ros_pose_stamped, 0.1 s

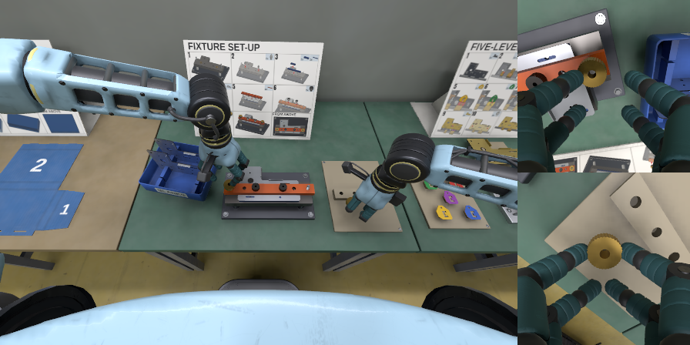R 340 -268 58, 0 0 -100, 76 -65 0, 24, tips 18 -19 130, 19 21 132, -19 9 128, -19 -10 128. L 397 83 133, 0 1 -100, 26 96 1, 35, tips 19 25 131, 19 -25 132, -19 -25 131, -19 26 131. Base. Head 0 58. Camera 122 -2 583, 53 0 -85, 0 -100 0
right_pose: {position: {x: 0.3398, y: -0.2685, z: 0.0581}, orientation: {x: 0.908, y: 0.418, z: -0.001, w: 0.000}}
right_gripper: {position: 0.0242}
right_thumb: {thumb_x: 0.0184, thumb_y: -0.0193, thumb_z: 0.1304}
right_index: {index_x: 0.0186, index_y: 0.0210, index_z: 0.1316}
right_middle: {middle_x: -0.0186, middle_y: 0.0088, middle_z: 0.1280}
right_ring: {ring_x: -0.0186, ring_y: -0.0099, ring_z: 0.1277}
left_pose: {position: {x: 0.3975, y: 0.0826, z: 0.1327}, orientation: {x: -0.133, y: -0.991, z: -0.004, w: 0.001}}
left_gripper: {position: 0.0346}
left_thumb: {thumb_x: 0.0186, thumb_y: 0.0254, thumb_z: 0.1314}
left_index: {index_x: 0.0186, index_y: -0.0254, index_z: 0.1315}
left_middle: {middle_x: -0.0186, middle_y: -0.0250, middle_z: 0.1315}
left_ring: {ring_x: -0.0186, ring_y: 0.0255, ring_z: 0.1314}
base: {forward: 0.0000, left: 0.0000, turn_left: 0.000}
head: {pan: 0.001, tilt: 1.015}

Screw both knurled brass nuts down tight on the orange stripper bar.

right_pose: {position: {x: 0.3417, y: -0.2557, z: 0.0685}, orientation: {x: 0.812, y: 0.584, z: -0.001, w: 0.000}}
right_gripper: {position: 0.0093}
right_thumb: {thumb_x: 0.0184, thumb_y: -0.0119, thumb_z: 0.1284}
right_index: {index_x: 0.0186, index_y: 0.0084, index_z: 0.1277}
right_middle: {middle_x: -0.0186, middle_y: 0.0085, middle_z: 0.1277}
right_ring: {ring_x: -0.0186, ring_y: -0.0096, ring_z: 0.1275}
left_pose: {position: {x: 0.3977, y: 0.0705, z: 0.1239}, orientation: {x: -0.090, y: -0.996, z: -0.002, w: 0.001}}
left_gripper: {position: 0.0347}
left_index: {index_x: 0.0186, index_y: -0.0255, index_z: 0.1315}
left_middle: {middle_x: -0.0186, middle_y: -0.0251, middle_z: 0.1314}
left_ring: {ring_x: -0.0186, ring_y: 0.0256, ring_z: 0.1313}
base: {forward: -0.0001, left: -0.0001, turn_left: 0.000}
